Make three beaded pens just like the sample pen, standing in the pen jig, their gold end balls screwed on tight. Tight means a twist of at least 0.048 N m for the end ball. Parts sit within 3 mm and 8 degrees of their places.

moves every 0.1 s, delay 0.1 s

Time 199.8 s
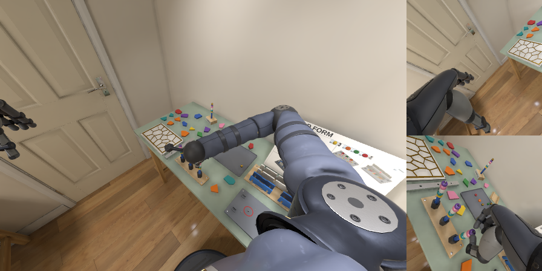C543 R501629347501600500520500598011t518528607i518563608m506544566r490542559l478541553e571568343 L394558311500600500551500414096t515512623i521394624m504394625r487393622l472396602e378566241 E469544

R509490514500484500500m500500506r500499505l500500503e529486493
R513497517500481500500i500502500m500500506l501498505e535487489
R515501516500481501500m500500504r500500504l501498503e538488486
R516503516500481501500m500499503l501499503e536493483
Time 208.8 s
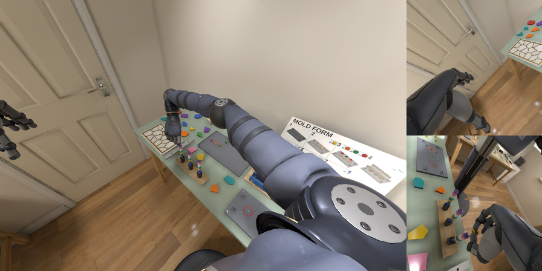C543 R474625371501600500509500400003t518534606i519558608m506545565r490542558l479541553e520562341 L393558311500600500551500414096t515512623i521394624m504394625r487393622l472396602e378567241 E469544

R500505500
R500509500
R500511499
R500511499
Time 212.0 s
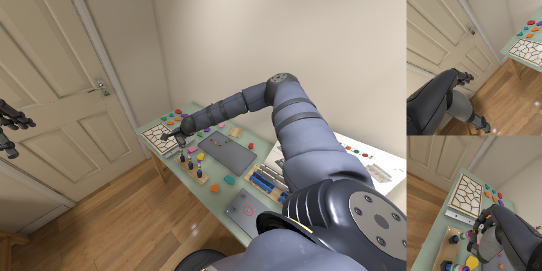C543 R475630371499600499462500593003t517534606i519558608m506545565r490542558l479541553e555547346 L393557311500600500551500414096t515512623i521394624m504394625r487393622l472396602e378566241 E469544

R499500499500553500500e456509501
R500500499500554499500
R500500498500554499500e455511496
R500501498499553499500e455507493 Le499499498
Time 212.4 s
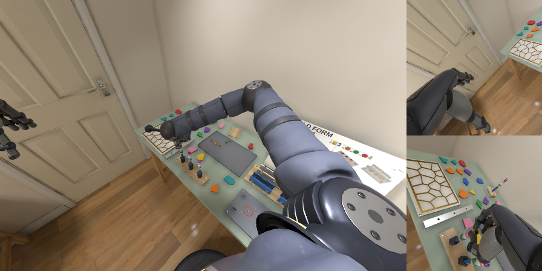C543 R475631371499600501539500592003t517534606i519558608m506545565r490542558l479541553e538553346 L394558311500600500551500414096t515512623i521394624m504394625r487393622l472396602e378567241 E469544

R499500498499553499500
R499500498499553499500
R499500498500553500500e468517490
R499500499500545500500
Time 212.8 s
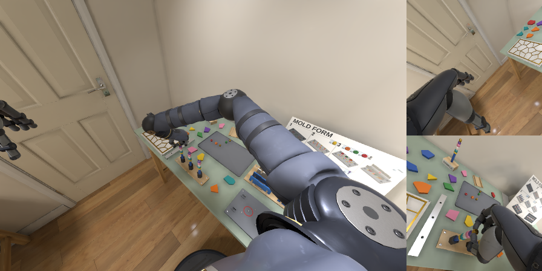C543 R475631370500600500593500537003t517534606i519558608m506545565r490542558l479541553e523558342 L394558311500600500551500414096t515512623i521394624m504394625r487393622l472396602e378566240 E469544

R499500499500525500500
hold
hold
hold
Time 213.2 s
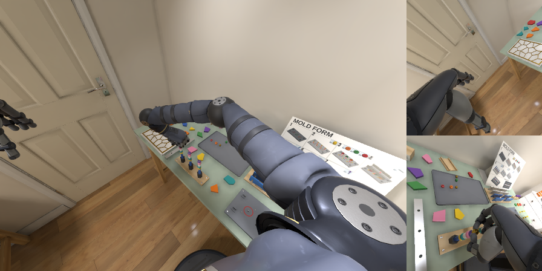C543 R474631370500600500600500505003t517534606i519558608m506545565r490542558l479541553e519560341 L394558311500600500551500414096t515512623i521394624m504394625r487393622l472396602e378566240 E469544

Rt500502499i500497499
R500499500t500501500i500499500
Rt500499500i500501500
R500500499499497500500t500497501i500503500
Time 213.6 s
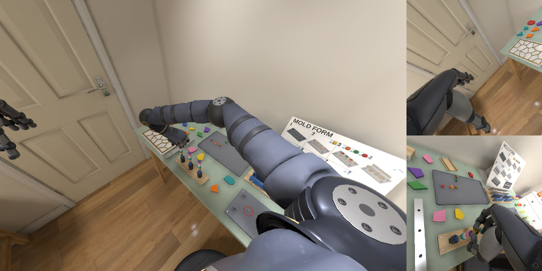C543 R474631370500600500600500506004t517533607i518559608m506545565r490542558l479541553e519560341 L394558311500600500551500414096t515512623i521394624m504394625r487393622l472396602e378566240 E469544

R501500499499479500500t500496500i500504499
R501500500500460500500t500494500i499507499m500500501r500500501l500500501e522485508
R502499501500450500500t500497500i499505500m500499505r500500503
R502499501500449500500t500499500m500500506r500500504l501497503e532482509
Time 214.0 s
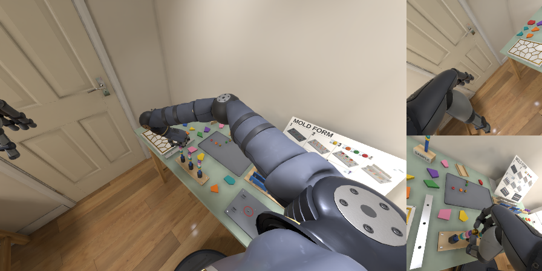C543 R475631370500600500590500544012t517528607i518565607m506544566r490542558l478541553e527555343 L394558311500600500551500414096t515512623i521394624m504394625r487393622l472396602e378566240 E469544

R501500501500449500500m500500506r500500504l501498504
R500500501500449500500m500500504r500500502e535484506
R500501500500449500500m500499503r500500502l500500502
R500499501500449500500r500500502l500500502e542488503
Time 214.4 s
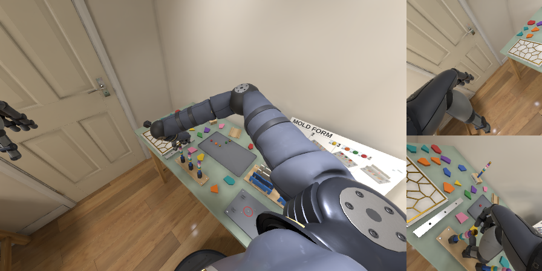C543 R475631371501600500525500597012t517528607i517566608m506544573r490542563l479539557e542549346 L393558311500600500551500414096t515512623i521394624m504394625r487393622l472396602e378566240 E469544

R501499501499449501500m500500501
R501500501499449501500r500499501l500500502e541491498
R500501501500449501500r500499501
R499499502500451501500
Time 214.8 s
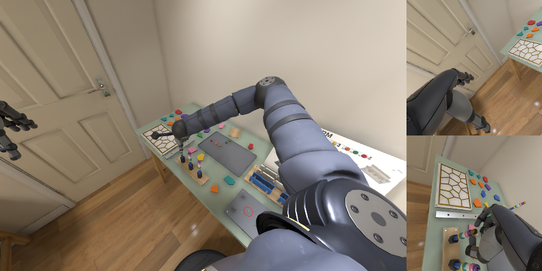C543 R475631371501600500459501591012t517528607i517566608m506543574r490541565l479539559e558545346 L393558311500600500551500414096t515512623i521394624m504394625r487393622l472396602e378566241 E469544

R499499502500462501500r500499501e516490497
R499500501500472501500e502486498
R499500501500477500500
R500499501500478500500e492483498
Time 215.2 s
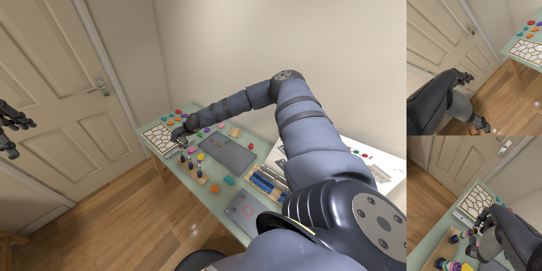C543 R474631371501600500418501558012t517528607i517566608m506543574r490540566l479539560e561540344 L393558311500600500551500414096t515512623i521394624m504394625r487393622l472396602e378566240 E469544

R499499501500479500500e494490499
R499499502500480500500e505509501
R500501501500481500500
R501500500500481500500e516534502
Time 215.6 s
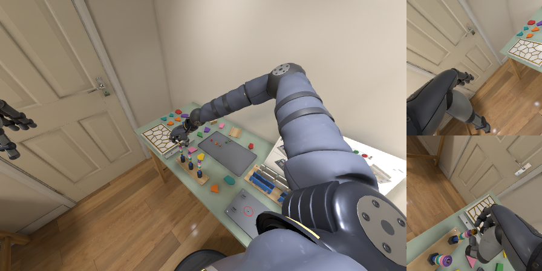C543 R474631371501600500405501530012t517528607i517566608m506543574r490540566l479539560e563542345 L394558311500600500551500414096t515512623i521394624m504394625r487393622l472396602e378566241 E469544

R500500500500480500500
R500500500500478500500e509536501
R499499499500470500500e500543500
R500500499500461500500e489544500
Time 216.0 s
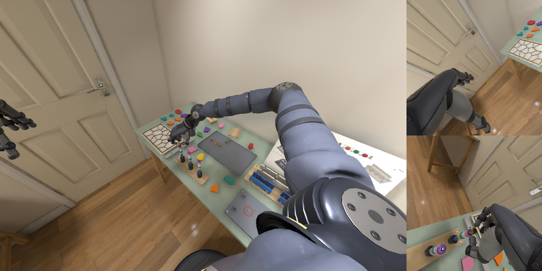C543 R474630371501600501400501499012t517528607i517566608m506543574r490540566l479539560e566558345 L393557311500600500551500414096t515512623i521394624m504394625r487393622l472396602e378566241 E469544

R500501500500455501500
R499501499500451500500
R498499499500449500500
R498499498500448500500
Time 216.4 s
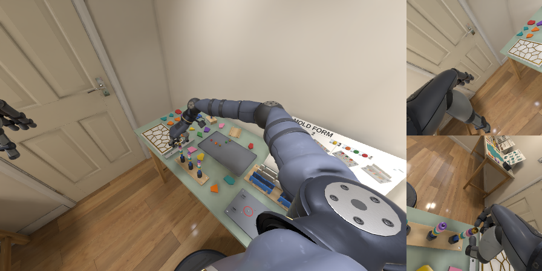C543 R474631371500600501429500430012t517528607i517566608m506543574r490540566l479539560e551568345 L393558311500600500551500414096t515512623i521394624m504394625r487393622l472396602e378566240 E469544

R498500498500448499500e435497494
R499499499501448499500
R499497500501463499500
R500498500501484499500
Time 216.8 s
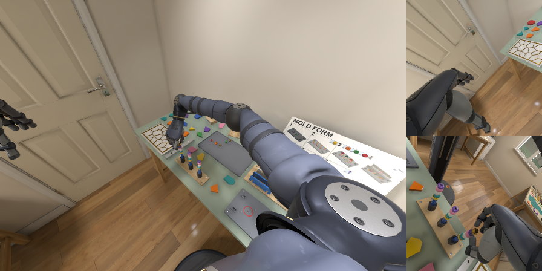C543 R473631370499600499489499401012t517528607i517566608m506543574r490540566l479539560e527568342 L394558311500600500551500414096t515512623i521394624m504394625r487393622l472396602e378566240 E469544

hold
hold
hold
hold
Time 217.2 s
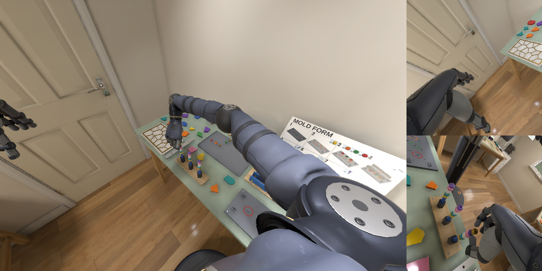C543 R473631370499600500492500400012t517528607i517566608m506543574r490540566l479539560e525568342 L393558311500600500551500414096t515512623i521394624m504394625r487393622l472396602e378566240 E469544

hold
R498500500
hold
R501500500
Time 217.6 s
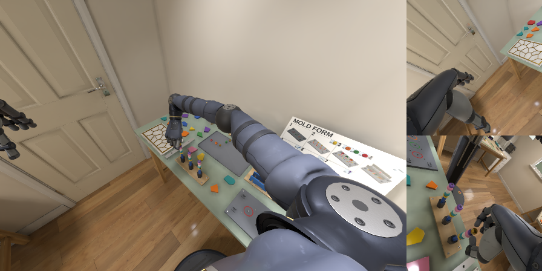C543 R473631370499600500492500400012t517528607i517566608m506543574r490540566l479539560e525568342 L394558311500600500551500414096t515512623i521394624m504394625r487393622l472396602e378566241 E469544

hold
hold
Rt500505500i500495500
hold
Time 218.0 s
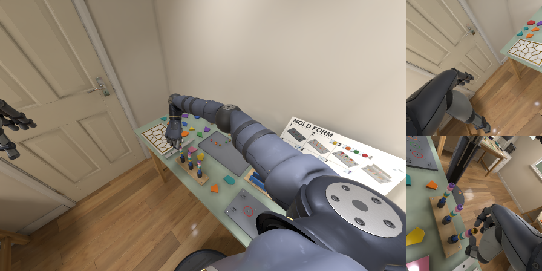C543 R473631370499600501492500400012t517528607i517566608m506543574r490540566l479539560e525568342 L393558311500600500551500414096t515512623i521394624m504394625r487393622l472396602e378566240 E469544

Ri501495500
Rt500502500i501495500
Ri501495500
Ri500497500
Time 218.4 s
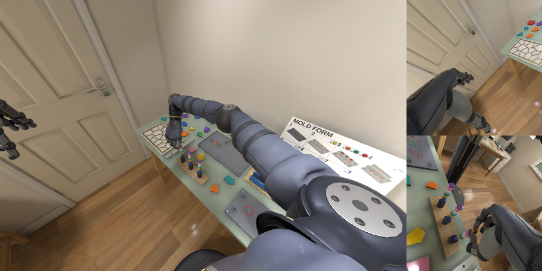C543 R473631370499600500492500400004t517533607i519559608m506543574r490540566l479539560e525568342 L393558311500600500551500414096t515512623i521394624m504394625r487393622l472396602e378566241 E469544

Rt500500499i500499499m500500499r500500499l500500499
Rt500502498i500497498m500500497r500500497l501500497
R500500500500506500500t501502498
R500500501500525500500t501504498i501496498m500500497r500500497l501501497e530497508
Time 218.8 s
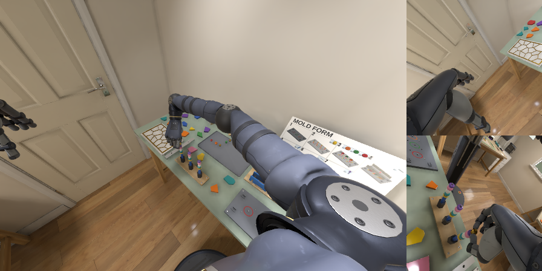C543 R473631370500600501491501400003t517533606i518558608m507544572r490540564l479539558e527568342 L393558311500600500551500414096t515512623i521394624m504394625r487393622l472396602e378566240 E469544

R501500502500542500500m500500497r500500497l500500497
R502499502500550500500t500503499m500500497r500500497l500500498
R502499501500551501500m500500497r500500497l500500498e562496505
R501499500500552501500m500500497r500501498l500501498
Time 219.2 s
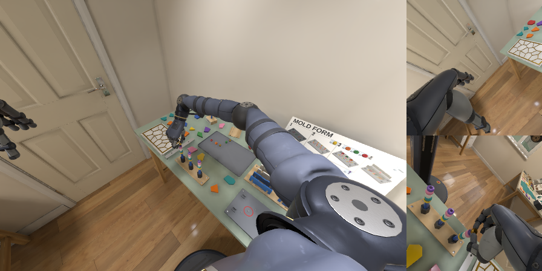C543 R473631371501600501436501423002t518534606i519558608m507544568r490540560l479539555e549567346 L393558311500600500551500414096t515512623i521394624m504394625r487393622l472396602e378566240 E469544

R500499500500550501500
R500499500500545501500m500501498r500501499l500501499e537486497
R500500500500540501500
R501500500500536501500i500496498m500501499r499501499l500501499e518475498
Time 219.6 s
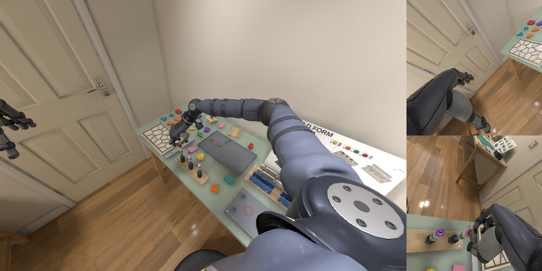C543 R474631371502600500402502482003t517534606i519558608m507544565r490541559l478540553e566561345 L393558311500600500551500414096t515512623i521394624m504394625r487393622l472396602e378566241 E469544

R501500499500532501500
R501499500500530500500
R500500499500528500500e502489499 Le500500499
R500500499500529500500
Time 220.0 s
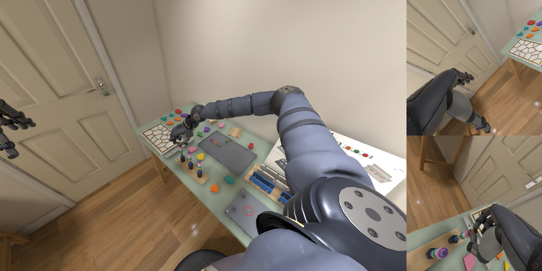C543 R474630371501600500404501528003t517534606i518558608m507545565r490542558l478541552e568552344 L393557311500600500551500414096t515512623i521394624m504394625r487393622l472396602e378566241 E469544

R501500500500530500500
R500500500500530500500
R500500500500535500500
R500500500501542500500
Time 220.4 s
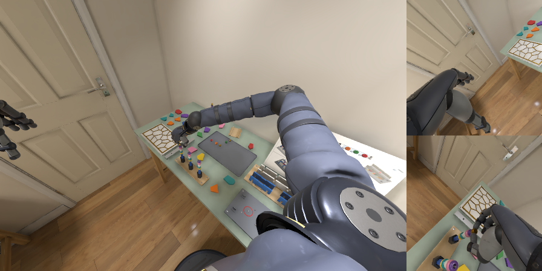C543 R474631371501600499430501572003t517534606i518558608m507545565r490542558l478541552e567554345 L393558311500600500551500414096t515512623i521394624m504394625r487393622l472396602e378567241 E469544

R500500500501547500500
R500499499500550500500e463506505
R500499499500552499500
R500499499500552499500
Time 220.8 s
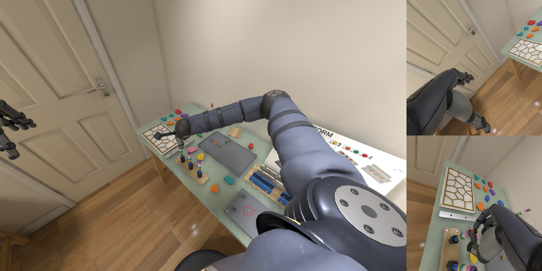C543 R474629371499600499485500599003t517534606i518558608m507545565r490542558l478541552e553556347 L393556311500600500551500414096t515512623i521394624m504394625r487393622l472396602e378566241 E469544

R500500498500551499500
R500500498500551499500e456511495
R500500498499552499500
R500500498499552499500e461513491
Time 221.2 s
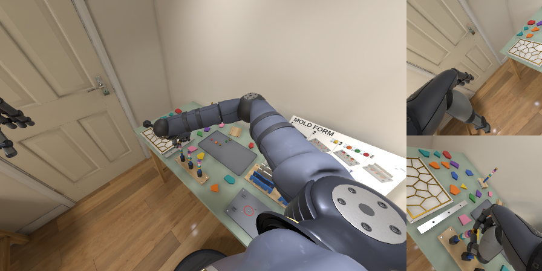C543 R474631371499600500557500582003t517534606i518558608m507545565r490542558l478541552e536564345 L394558311500600500551500414096t515512623i521394624m504394625r487393622l472396602e378566240 E469544

R500502497499551499500e462504491
R499501498499551499500e462488490
R499499500500542500500e468486492
R499498500500522500500
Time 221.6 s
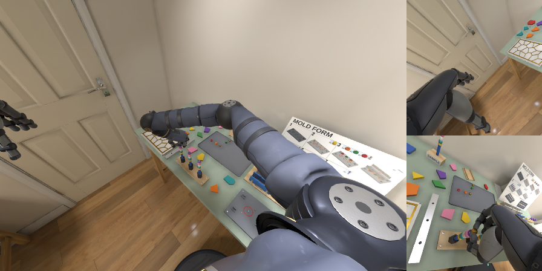C543 R474631370500600500599500515003t517534606i518558608m507545565r490542558l478541552e521562341 L394558311500600500551500414096t515512623i521394624m504394625r487393622l472396602e378567240 E469543

hold
hold
hold
R500500500
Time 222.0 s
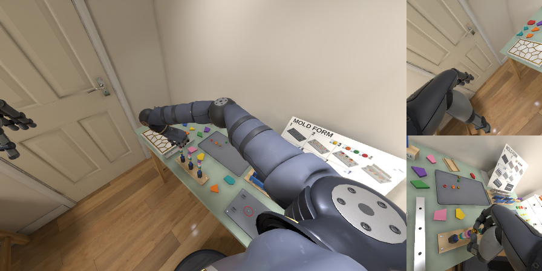C543 R474631370500600499600500510003t517534606i518558608m507545565r490542558l478541552e520561341 L393558311500600500551500414096t515512623i521394624m504394625r487393622l472396602e378566241 E469544

Ri501496499
R500499500t500501500i500499500
Rt500499500i500501500
R500500500t500498500i500502499
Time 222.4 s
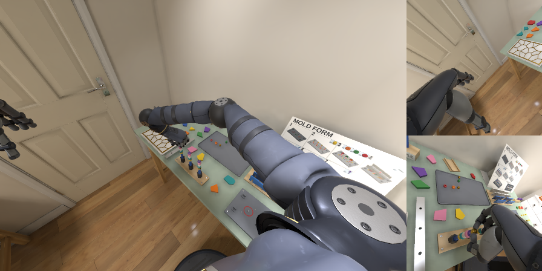C543 R474631370500600499599500510004t517533607i518559608m507545565r490542558l478541552e520561341 L394558311500600500551500414096t515512623i521394624m504394625r487393622l472396602e378566241 E469544

R500501500500498500500t500496501i500503499
R500501500500481500500t500495501i499504500e507493504
R501500501500462500500t500497499i499506500m500499504r500499503l500498502
R502499501500451500500m500500506r500499504l500499504e528480510
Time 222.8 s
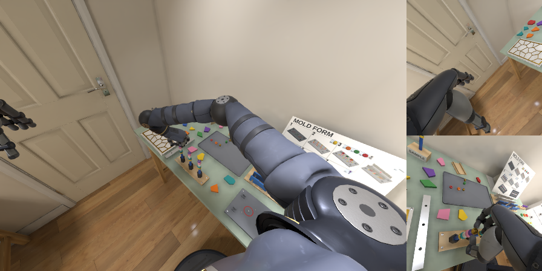C543 R474630370500600499593500537011t517528607i518564608m507544566r490541558l478541553e524558343 L394557311500600500551500414096t515512623i521394624m504394625r487393622l472396602e378566241 E469544

R502499500500449500500t500500499m500500506
R502500500500449500500m500499505r500500502l501500502
R501501501500450500500r500500502l500500502e536485506
R500500501500450500500m500500502l500500502
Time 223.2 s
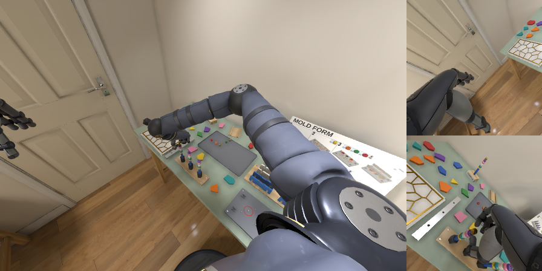C543 R475631371501600500542500591012t517528606i517566608m507543573r490541562l478540556e538551346 L393557311500600500551500414096t515512623i521394624m504394625r487393622l472396602e378566241 E469544

R500499501500450500500r500500502
R500500501500450501500r500500502l501500501e543493501
R500500501500449501500r500500502l501500501
R500500501499449501500e535493497
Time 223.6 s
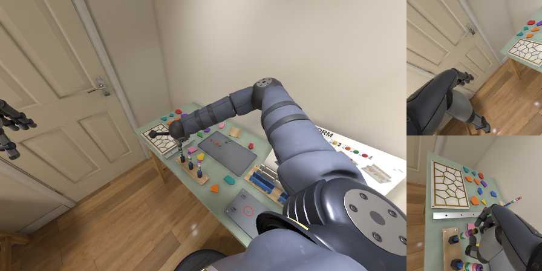C543 R474632371501600500468500595012t517528606i517566608m507544574r490541565l478540558e555548346 L393558311500600500551500414096t515512623i521394624m504394625r487393622l472396602e378567240 E469543

R500500501499451500500l500499501
R499499502500461501500e516487496
R499500502500472501500
R499499501500478501500e497485498
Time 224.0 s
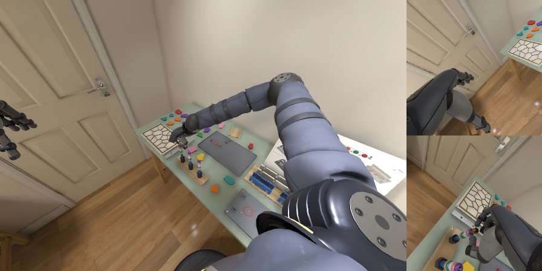C543 R474631371501600500420501560012t517528606i517566608m507544574r490541566l478539559e562543345 L393558311500600500551500414096t515512623i521394624m504394625r487393622l472396602e378566241 E469544

R499499501500479500500
R500499502500479500500e500499500
R499500501500479500500e511517501
R500501500500478500500e514531502
